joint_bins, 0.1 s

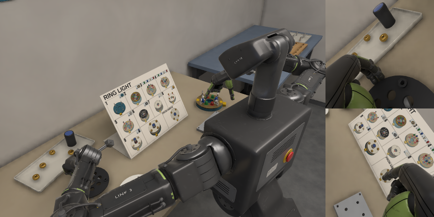R joints 89 85 -66 137 102 -68 10, 328 -229 1040, 0 2 -100, 71 71 1, 72, tips 15 -12 123, 15 105 124, 7 44 75, -10 40 66, -21 39 60. L joints 58 78 -73 113 40 -53 62, 485 388 861, 10 2 -99, -98 -19 -10, 51, tips 15 -13 124, 24 -79 125, 6 -79 125, -10 -40 66, -21 -39 60. Torso joints 386. Base. Camera -249 557 1614, 65 -52 -55, -64 -77 -2

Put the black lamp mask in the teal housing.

128 128 128 128 128 128 128 190 128 128 128 128 128 128 128 128 128 128 128 128 128 128 128 128 128 128 128 128 128 128 92 128 125 128 128 129 128 128 130 127 128 128 126 128 128 126 128 128 128 128
